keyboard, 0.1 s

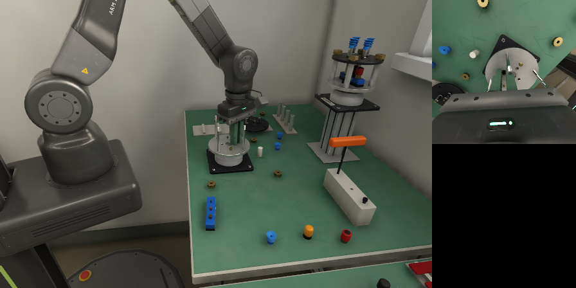R 57 367 646, 0 100 0, -74 0 -67, 8. Base. Camera 1259, 0 51 86, 100 1 0

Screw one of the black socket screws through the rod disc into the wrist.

> e13 x8
